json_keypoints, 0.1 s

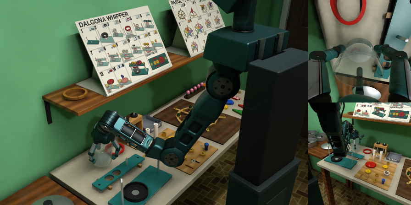R 491 235 867, 16 3 -99, -95 26 -15, 82, tips 0 -50 152, 42 25 152, -42 24 152. Base. Camera -525 797 1698, 68 -57 -45, -64 -77 0
{"arm": {"points": [472.0, 232.1, 985.6, 539.6, 221.8, 874.7, 442.8, 248.7, 859.7], "thumb": [0.0, -50.0, 152.3], "index": [42.5, 24.5, 152.3], "middle": [-41.8, 24.2, 152.3]}, "base": [0.0, 0.0, 0.000]}

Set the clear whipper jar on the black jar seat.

{"arm": {"points": [451.2, 233.6, 992.8, 513.0, 228.8, 881.3, 429.0, 245.1, 867.7], "thumb": [0.0, -36.8, 150.5], "index": [24.2, 13.9, 148.5], "middle": [-24.2, 14.4, 148.3]}}
